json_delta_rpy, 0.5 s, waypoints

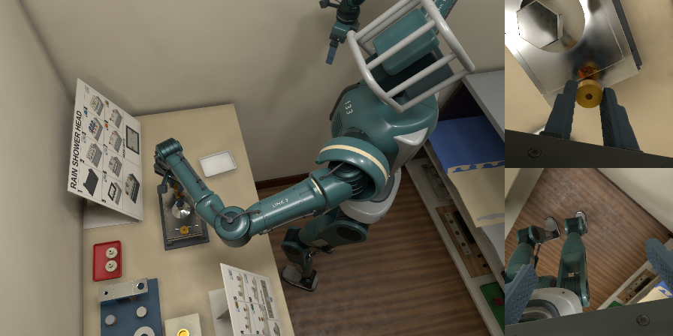R 249 -251 347, 0 0 -100, 0 -100 0, 110. L 521 340 97, 1 0 -100, 100 2 1, 25. Base. Camera 90 779 1195, 19 -48 -85, -89 -46 6

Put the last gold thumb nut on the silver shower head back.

{"right": {"position": {"x": 0.0, "y": 0.1, "z": 0.0}}, "left": {"position": {"x": 0.7, "y": -4.0, "z": -9.0}, "grip": 0.15}, "base": {"forward": -0.1, "left": 0.0, "turn_left": 0.0}}
